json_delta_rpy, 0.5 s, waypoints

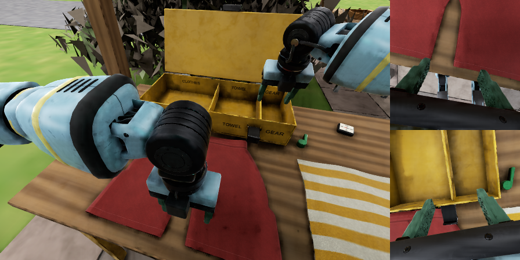R 680 -243 176, 33 -6 -94, -20 -98 -1, 69. L 368 18 103, 0 0 -100, -26 -97 0, 78. Base. Head 0 42. Camera 217 0 459, 74 0 -67, 0 -100 0

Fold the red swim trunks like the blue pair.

{"right": {"position": {"x": -77.5, "y": 77.1, "z": -31.1}, "rotation": {"roll": 1.3, "pitch": 6.1, "yaw": -2.8}, "grip": 0.41}, "left": {"position": {"x": -20.4, "y": -97.0, "z": -19.3}, "rotation": {"roll": -0.2, "pitch": 0.2, "yaw": 0.1}, "grip": 0.48}, "base": {"forward": -0.2, "left": -0.1, "turn_left": 0.0}, "head": {"pan": 0.0, "tilt": 0.1}}
